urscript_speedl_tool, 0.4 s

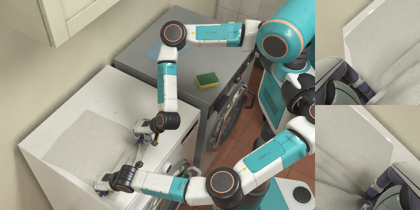R -68 1194 817, -1 100 0, -88 -1 48, 0, tips 17 48 116, 21 60 122, 5 57 121, -13 56 120, -27 58 108. L -187 1192 603, 0 100 0, 88 0 -48, 8, tips 15 -33 122, 21 -59 122, 4 -54 123, -12 -50 120, -28 -56 107. Camera 1207, 0 76 65, 100 0 0

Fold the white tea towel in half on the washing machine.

speedl(in_tool([0.001, 0.000, -0.001, 0.00, 0.00, 0.00]), a=5) # right
rq_move(255) # right
set_thumb([-0.001, 0.004, -0.002]) # right
set_index([0.001, -0.003, -0.001]) # right
set_middle([0.000, -0.005, -0.001]) # right
set_ring([0.000, -0.003, 0.000]) # right
set_little([0.000, -0.005, -0.001]) # right
speedl(in_tool([0.000, 0.000, 0.000, 0.00, 0.00, 0.00]), a=5) # left
rq_move(255) # left
set_thumb([0.000, -0.012, 0.000]) # left
set_index([0.000, 0.009, -0.002]) # left
set_middle([0.000, 0.013, 0.000]) # left
set_ring([0.000, 0.000, 0.000]) # left
set_little([0.000, 0.003, 0.000]) # left
